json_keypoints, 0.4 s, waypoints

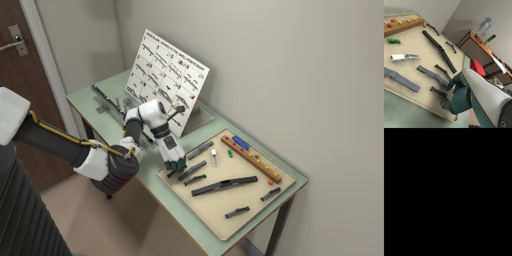R 209 -585 31, -1 1 -100, -85 -53 1, 12, tips 15 27 125, 15 65 126, 6 43 74, -10 40 66, -22 39 59. Base. Camera -538 -566 916, 73 -7 -68, -10 -99 0
{"arm": {"points": [210.5, -585.4, 151.3, 222.8, -576.3, 31.2, 195.8, -593.2, 31.4], "thumb": [15.0, 27.3, 124.5], "index": [15.2, 64.9, 125.5], "middle": [6.1, 43.4, 74.3], "ring": [-9.7, 39.8, 66.1], "little": [-21.5, 38.7, 59.4]}, "base": [0.0, 0.0, 0.000]}

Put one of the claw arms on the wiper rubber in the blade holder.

{"arm": {"points": [210.6, -585.3, 145.1, 218.0, -579.6, 25.0, 201.0, -590.2, 25.1], "thumb": [16.8, 49.9, 116.9], "index": [18.5, 42.0, 117.4], "middle": [6.1, 43.4, 71.5], "ring": [-9.8, 40.1, 63.7], "little": [-20.6, 39.0, 57.9]}, "base": [-0.1, 0.1, 0.001]}
